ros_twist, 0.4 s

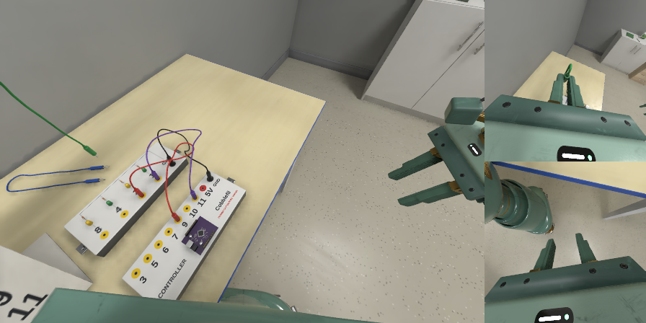R 367 -262 183, 0 35 -94, 100 0 0, 40. L 347 370 521, 89 -16 -42, -17 -99 0, 9. Base. Head 5 56. Camera 192 6 486, 56 5 -83, 9 -100 0

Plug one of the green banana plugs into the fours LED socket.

right_twist: {linear: {x: 0.000, y: 0.000, z: 0.000}, angular: {x: 0.00, y: 0.00, z: 0.00}}
right_gripper: {position: 0.040}
left_twist: {linear: {x: -0.008, y: -0.033, z: 0.000}, angular: {x: 0.01, y: 0.00, z: -0.06}}
left_gripper: {position: 0.000}
cmd_vel: {linear: {x: 0.000, y: 0.000}, angular: {z: 0.000}}
head: {pan: 0.00, tilt: 0.00}
